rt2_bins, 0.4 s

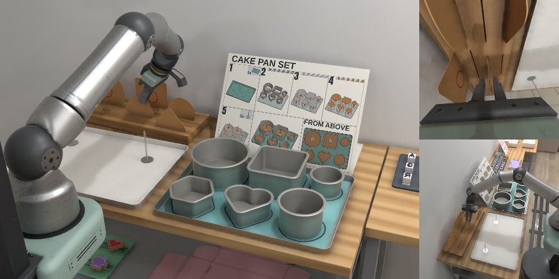R 714 105 944, 3 50 -86, -100 7 0, 18. Base. Camera -776 -733 1736, 81 33 -49, 36 -93 -3

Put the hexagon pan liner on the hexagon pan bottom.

0 128 128 126 128 128 128 227 128 128 128
